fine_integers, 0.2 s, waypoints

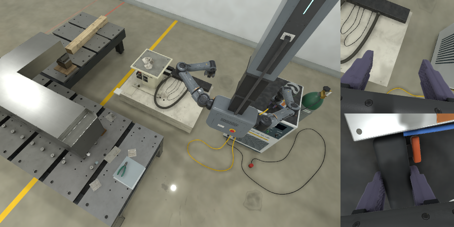R 606 -447 357, 11 -6 -99, -47 -88 0, 42. L 530 301 539, 55 6 -84, 12 -99 0, 76. Base. Camera -913 204 1944, 50 16 -85, 40 -91 6
60607,-44696,35740,30118,-7511,1871,4188,52977,30089,53945,-29757,-1739,-8906,7570,0,0,0

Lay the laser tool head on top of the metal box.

60705,-44688,36339,30121,-7510,1900,3189,52966,30093,53946,-29757,-1738,-8906,7570,6,6,0
